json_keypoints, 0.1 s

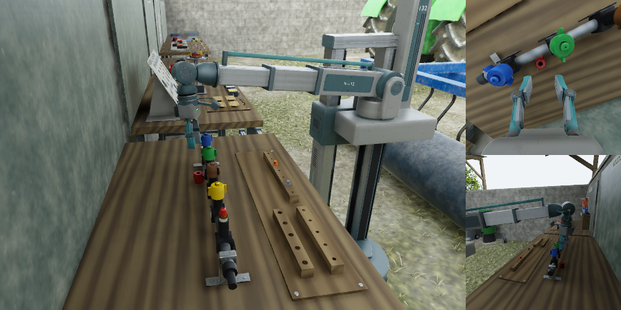R 210 -747 152, 11 8 -99, 92 -39 7, 43. Camera 1237 -783 568, -90 15 -41, 16 99 -1
{"arm": {"points": [197.7, -756.1, 271.3, 181.2, -734.4, 150.2, 239.3, -758.9, 154.4]}}

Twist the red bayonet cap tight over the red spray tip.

{"arm": {"points": [204.9, -763.0, 208.6, 181.5, -734.3, 90.1, 241.8, -753.2, 90.5]}}
